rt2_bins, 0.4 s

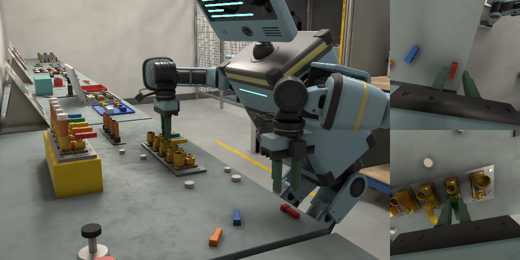R 448 -103 61, 0 1 -100, 0 -100 -1, 16. L 357 437 62, 0 0 -100, -100 2 0, 36. Base. Camera 877 1118 408, -39 -89 -25, -91 40 -1

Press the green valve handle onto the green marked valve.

0 128 128 131 128 128 128 227 128 128 128 128 128 128 171 128 128 128
